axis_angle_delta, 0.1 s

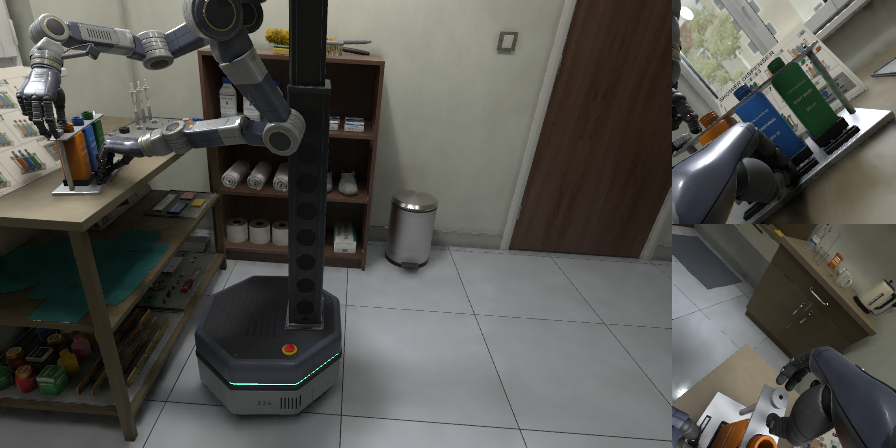R 482 172 927, 0 -1 -100, -11 99 -1, 37, tips 15 21 124, 24 72 125, 6 72 125, -10 40 66, -22 39 59. L 438 51 790, 58 -2 -82, -82 2 -58, 0, tips 13 -48 122, 22 -49 125, 3 -51 126, -12 -47 122, -28 -49 110. Base. Camera -144 1173 1199, -5 -89 -45, -100 3 5

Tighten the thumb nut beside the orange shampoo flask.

right position: 0.0 0.1 0.0; rotation: 0.01 0.00 1.00 18.1; gripper: 3.6; thumb: 0.0 0.0 0.0; index: 0.0 0.0 0.0; middle: 0.0 -0.1 0.0; ring: 0.0 0.0 0.0; little: 0.0 0.1 0.0
left position: 0.0 0.0 -0.4; rotation: 0.20 0.98 0.05 0.4; thumb: 0.3 0.1 0.1; index: -0.1 0.6 -0.2; middle: 0.1 0.4 -0.2; ring: 0.0 0.0 0.0; little: 0.0 0.0 0.0
base: 0.0 0.0 0.0
